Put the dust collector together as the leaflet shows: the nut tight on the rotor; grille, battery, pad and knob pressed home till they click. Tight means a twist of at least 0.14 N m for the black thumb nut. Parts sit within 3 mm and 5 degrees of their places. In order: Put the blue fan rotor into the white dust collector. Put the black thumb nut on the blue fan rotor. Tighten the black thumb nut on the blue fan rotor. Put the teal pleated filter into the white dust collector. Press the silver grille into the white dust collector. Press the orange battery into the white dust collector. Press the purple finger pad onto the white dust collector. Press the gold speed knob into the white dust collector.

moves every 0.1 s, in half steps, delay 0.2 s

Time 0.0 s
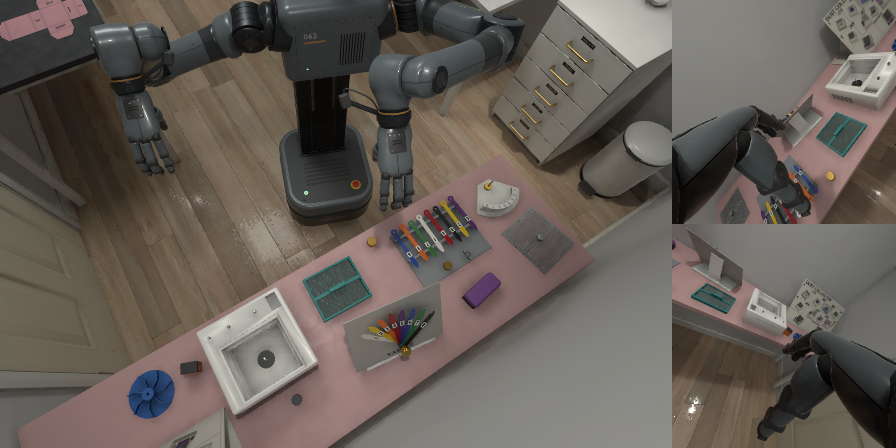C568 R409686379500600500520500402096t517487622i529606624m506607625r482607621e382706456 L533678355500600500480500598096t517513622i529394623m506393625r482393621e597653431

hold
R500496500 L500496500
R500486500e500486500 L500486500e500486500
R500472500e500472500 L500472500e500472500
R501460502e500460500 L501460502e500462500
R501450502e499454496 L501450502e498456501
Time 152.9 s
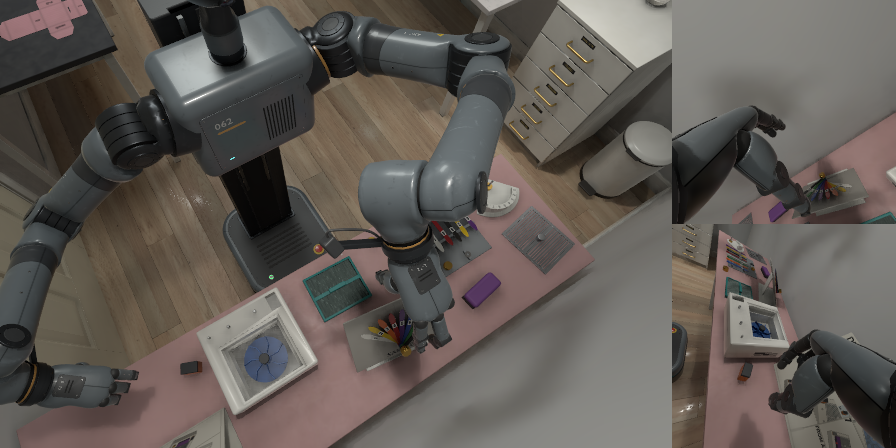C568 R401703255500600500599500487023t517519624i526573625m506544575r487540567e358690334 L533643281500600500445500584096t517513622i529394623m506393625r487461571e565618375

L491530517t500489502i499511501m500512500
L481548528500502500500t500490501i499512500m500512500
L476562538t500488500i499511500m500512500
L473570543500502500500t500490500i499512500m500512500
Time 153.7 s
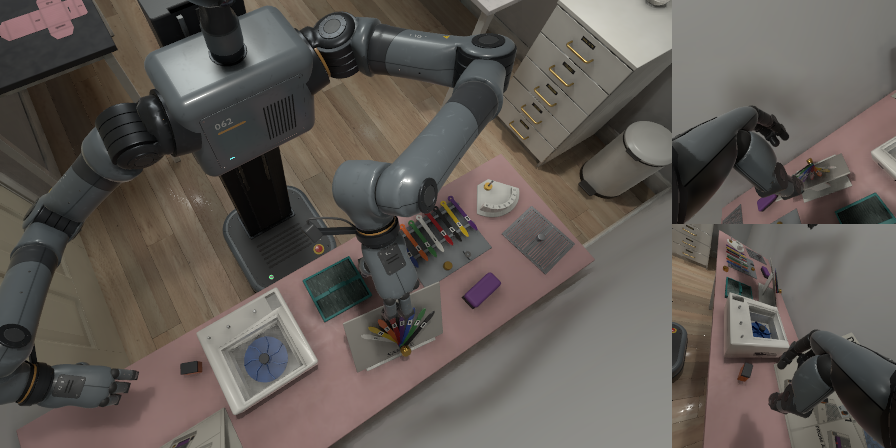C568 R401703255500600500599500487023t517519624i526573625m506544575r487540567e358690334 L525664294500600499447501585054t517490624i527420625m506419625r487459567e571625382

L473566541t500498500
L473566541500502500500t501486498i499511499m500510498r500500498
L471568542t500498500i500501500m500502500r500501500
L470566540500502500500t500490498i500504499m500505499r500500499
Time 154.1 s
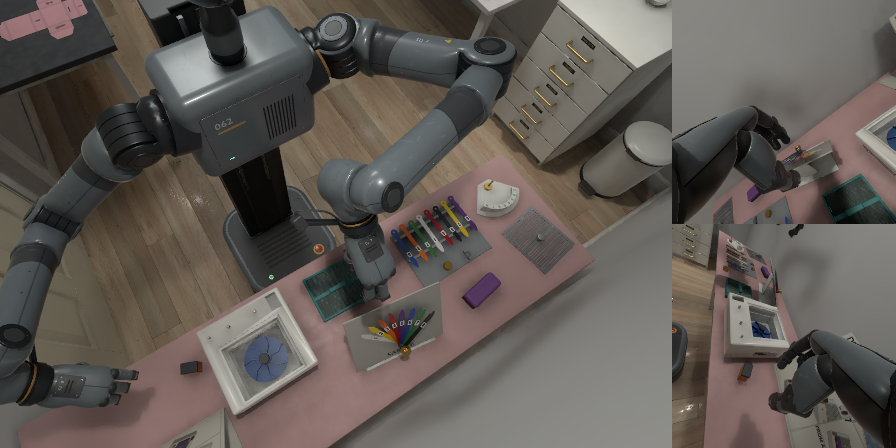C568 R401703255500600500599500487023t517519624i526573625m506544575r487540567e358690334 L519679303500600499449501586039t517481624i526427625m506426624r487459567e573629384

L473568537t499505500i500495500m500497501r500500501
L482572530501502502500
L488576522
L494582514
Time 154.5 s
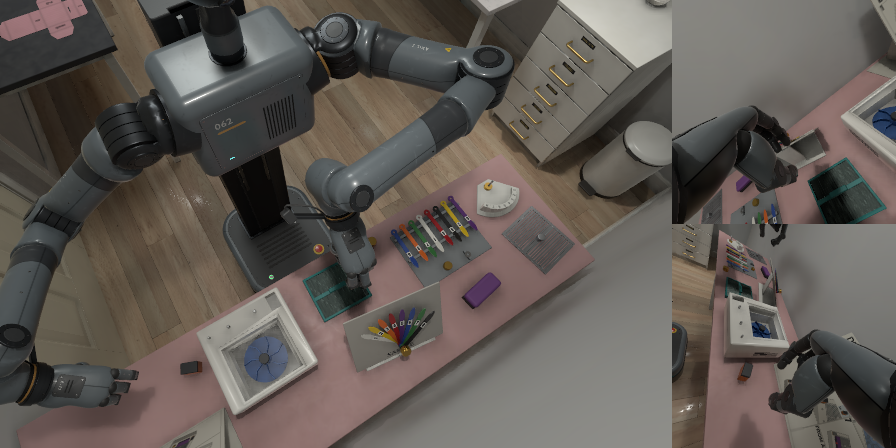C568 R401703255500600500599500487023t517519624i526573625m506544575r487540567e358690334 L513694311500600499450501586036t517479623i526426624m506427624r487460567e574634383

L496586507
L496586507
L496582507
L498574507
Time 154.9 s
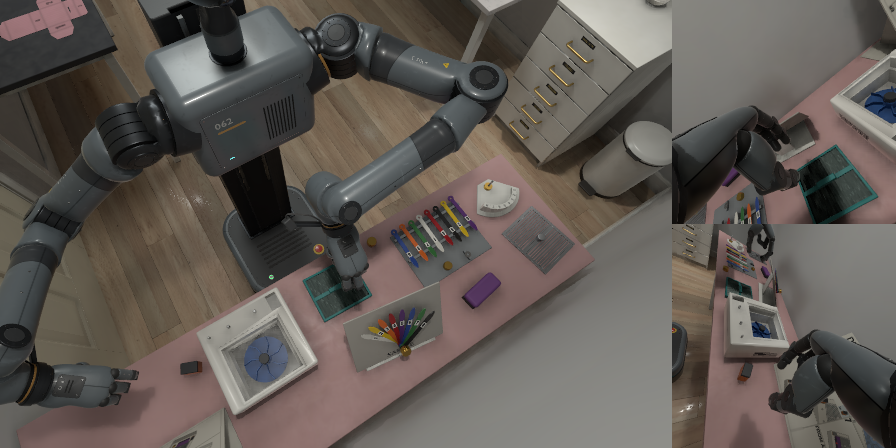C568 R401703255500600500599500487023t517519624i526573625m506544575r487540567e358690334 L512713313499600499450500587039t517481623i526425624m506426625r487460567e574643381

L499564504
L499548502
L499530502
L501516502
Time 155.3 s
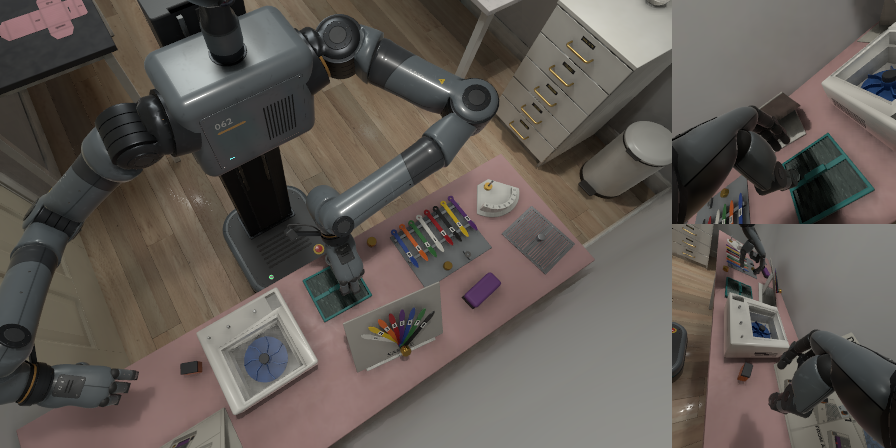C568 R401703255500600500599500487023t517519624i526573625m506544575r487540567e358690334 L512727314499600499450500587039t517481623i526425624m506426625r487460567e573650379

L500508500
hold
hold
hold
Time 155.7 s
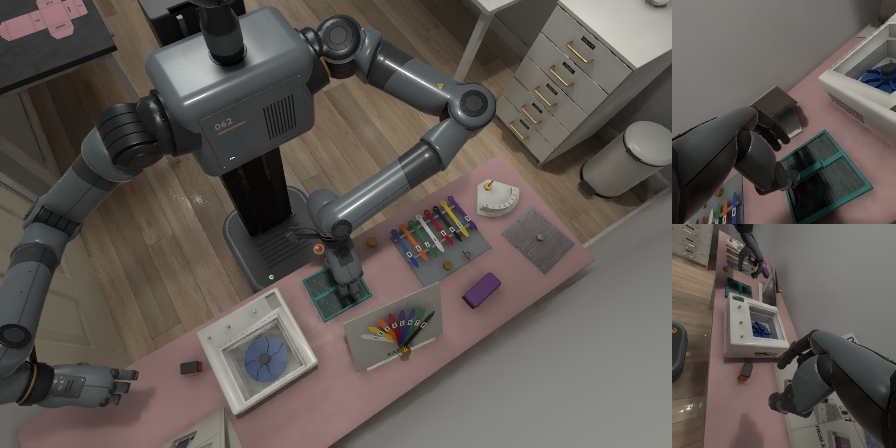C568 R401703255500600500599500487023t517519624i526573625m506544575r487540567e358690334 L512729314499600499450500587039t517481623i526425624m506426625r487460567e572652379

L500512500t500495500i500504500m500505500
L500528500
L498548501i500504500
L498558501t500497500i500501500
L500558500499502498500t501489498i500505499m500505498r500500498
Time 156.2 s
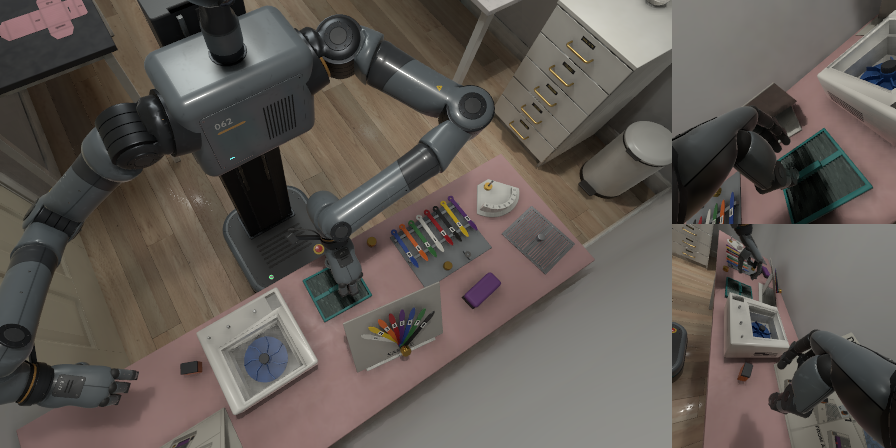C568 R401703255500600500599500487023t517519624i526573625m506544575r487540567e358690334 L512733314499600499450500587031t517477623i526428624m506430625r487460567e572655378

L500550500t500499500i500501500m500501500r500501500
L498536501500500500500t501493499i500504500m500504499r500500498
L498524501t500505501i500499501m500497501r500500501
L500512500
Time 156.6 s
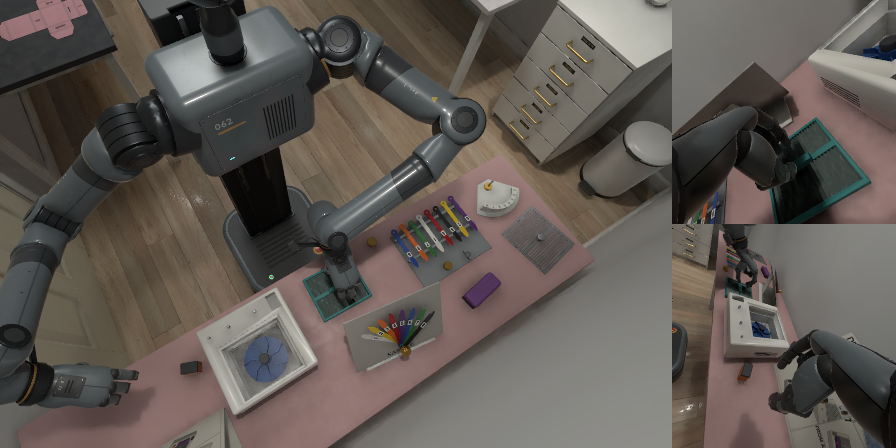C568 R401703255500600500599500487023t517519624i526573625m506544575r487540567e358690334 L511745314500600500451500587023t517471623i526431624m506433624r487460566e570661377

L500506500
hold
hold
hold
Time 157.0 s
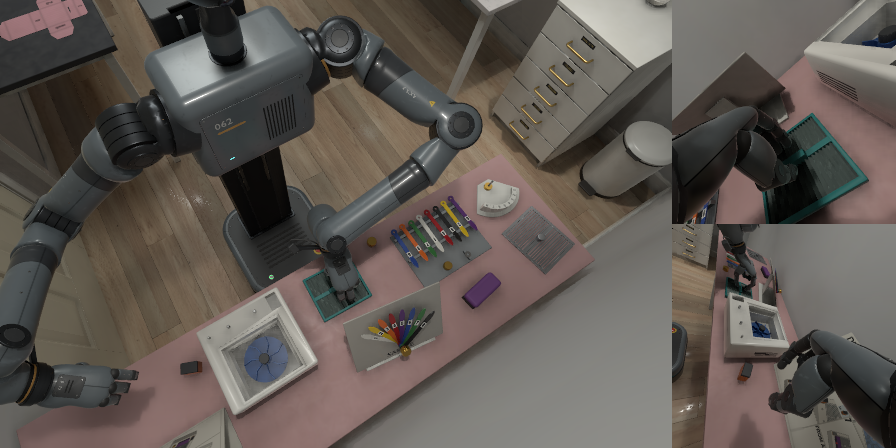C568 R401703255500600500599500487023t517519624i526573625m506544575r487540567e358690334 L511748314500600500450500587028t517475623i526431625m506430624r487460567e569662377

L500502500
L500508500
L500512500
L501510502
L501510502
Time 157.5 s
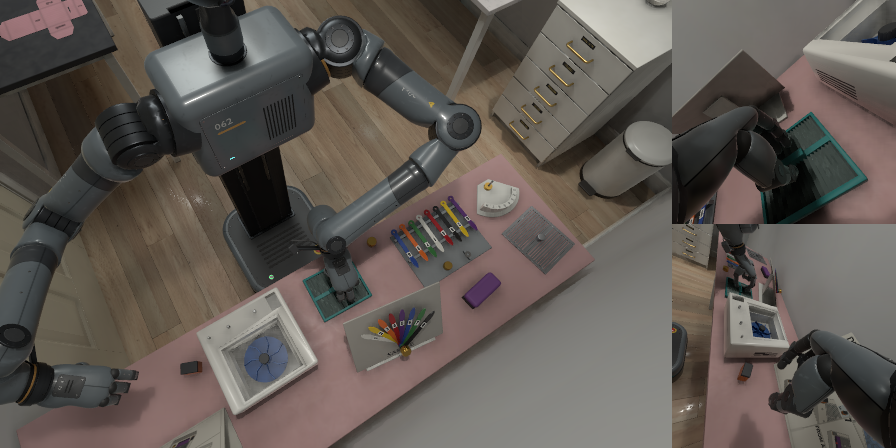C568 R401703255500600500599500487023t517519624i526573625m506544575r487540567e358690334 L511749314500600500450500587028t517475623i526431625m506430624r487460567e569663376

L501510502
L501510502
L500500500t500501500
Li500499500
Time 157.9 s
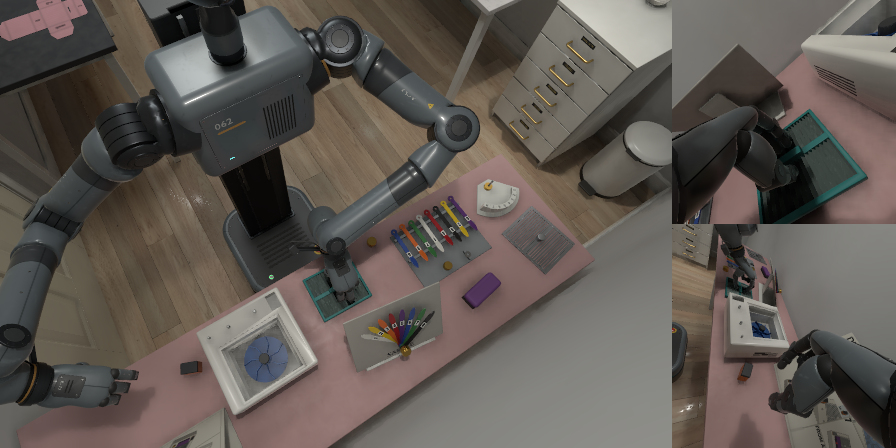C568 R401703256500600500599500487023t517519624i526573625m506544575r487540567e358690334 L511751314500600499450501587028t517475623i526431625m506430624r487460567e569663377

L500500500
hold
hold
hold
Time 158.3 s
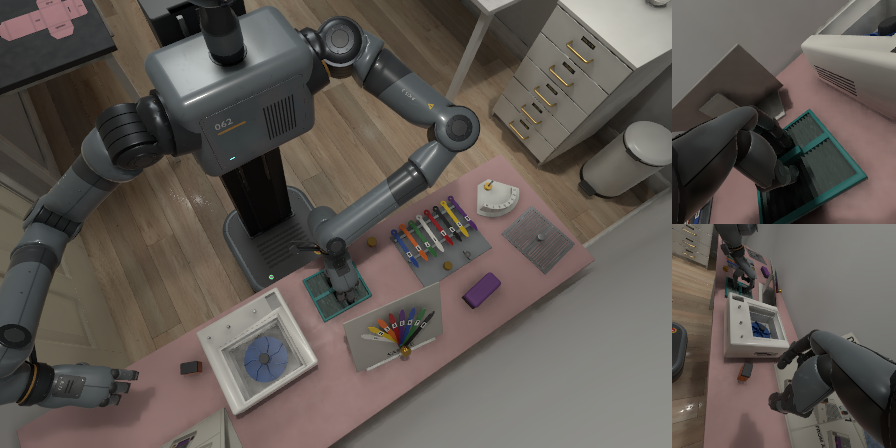C568 R401703255500600500599500487023t517519624i526573625m506544575r487540567e358690334 L511750314500600500450500587029t517476623i526430625m506430624r487460567e569663377

Lt500498500i500503500m500503500
Lt500496500i500505500m500505500
hold
Lt500496500i500505500m500505500
Li500505500m500505500
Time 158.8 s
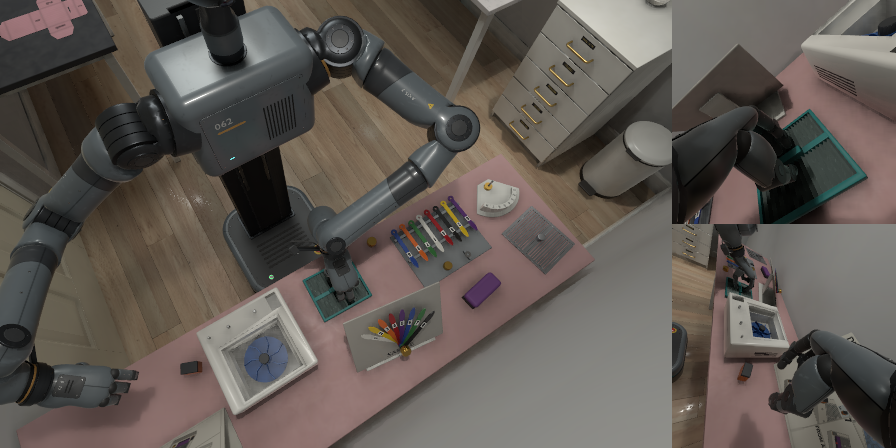C568 R401703255500600500599500487023t517519624i526573625m506544575r487540567e358690334 L511750314500600500450500587022t517473623i525434625m506434625r487460567e569663377

Lt500497500i500505500m500505500
Lt500497500i499506500m500505500
Lt500497500i499506500m500505500
Lt500497500i499506500m500505500
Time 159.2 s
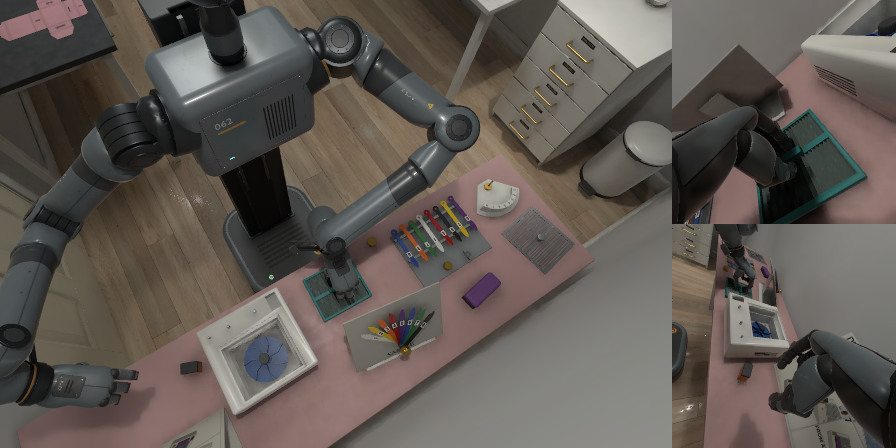C568 R401703255500600500599500487023t517519624i526573625m506544575r487540567e358690334 L511750314500600500450500587013t517470623i525440625m506440625r487460567e569663377

Lt500499501i499506500m500505500
Lt500497499i500503499m500502499
Lt501489496i500505497m500504497r500500498
Lt502481494i499507496m500506496r500500497
